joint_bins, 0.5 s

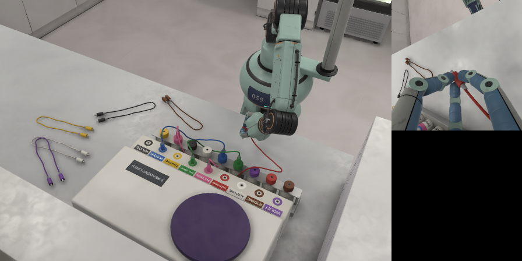R joints -21 42 84 -23 87 -17, 425 69 83, -41 -55 -72, 50 52 -69, 10, tips 0 -13 146, 12 3 149, -12 3 149. Torso joints 298. Base. Camera 1360 392 1027, -62 -35 -70, -50 86 1

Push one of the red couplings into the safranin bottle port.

122 89 135 127 118 146 1 128 128 128 128 128 128 128 128 128 128 128 128 128
